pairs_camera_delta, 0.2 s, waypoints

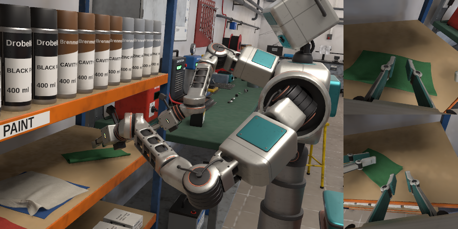R -137 85 1521, -85 48 21, 12 -22 97, 26. L -269 110 1427, -56 28 78, 80 -7 60, 30. Camera 1424, 9 -97 -23

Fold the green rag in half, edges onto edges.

R: position x=+0 y=+0 z=+0 | L: position x=-3 y=+18 z=+3
